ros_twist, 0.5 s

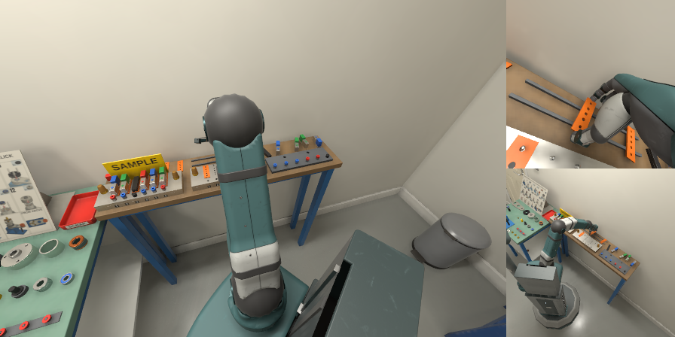R 529 -342 35, 7 7 -99, 70 -72 0, 46, tips 15 5 124, 15 88 125, 6 44 67. Base. Head -53 44. Camera -10 107 600, 43 -57 -69, -80 -60 0

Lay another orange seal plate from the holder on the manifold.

twist: {linear: {x: -0.093, y: 0.126, z: 0.066}, angular: {x: -0.09, y: 0.08, z: 0.24}}
gripper: {position: 0.031}
thumb: {thumb_x: 0.000, thumb_y: 0.000, thumb_z: 0.000}
index: {index_x: 0.000, index_y: 0.000, index_z: 0.000}
middle: {middle_x: 0.000, middle_y: 0.002, middle_z: -0.001}
cmd_vel: {linear: {x: 0.000, y: 0.000}, angular: {z: 0.000}}
head: {pan: 0.00, tilt: 0.00}
